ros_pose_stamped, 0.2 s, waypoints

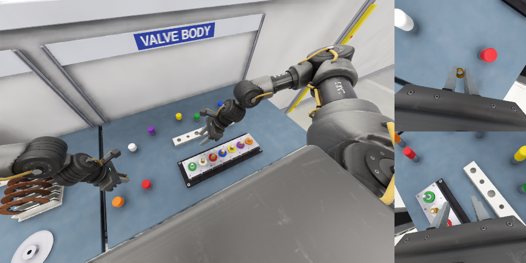R 431 -204 124, 20 49 -85, 92 -38 0, 51. L 415 175 77, 7 -27 -96, -97 -25 0, 17. Base. Camera 118 -31 652, 54 -26 -80, -43 -90 0
right_pose: {position: {x: 0.4312, y: -0.2041, z: 0.1236}, orientation: {x: -0.799, y: -0.533, z: -0.231, w: 0.155}}
right_gripper: {position: 0.0506}
left_pose: {position: {x: 0.4151, y: 0.1751, z: 0.0767}, orientation: {x: 0.784, y: -0.605, z: 0.110, w: 0.084}}
left_gripper: {position: 0.0172}
base: {forward: 0.0000, left: 0.0000, turn_left: 0.000}

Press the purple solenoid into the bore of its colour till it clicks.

right_pose: {position: {x: 0.4731, y: -0.1639, z: 0.1268}, orientation: {x: -0.826, y: -0.505, z: -0.213, w: 0.132}}
left_pose: {position: {x: 0.4021, y: 0.1216, z: 0.0914}, orientation: {x: 0.784, y: -0.605, z: 0.110, w: 0.084}}
left_gripper: {position: 0.0004}
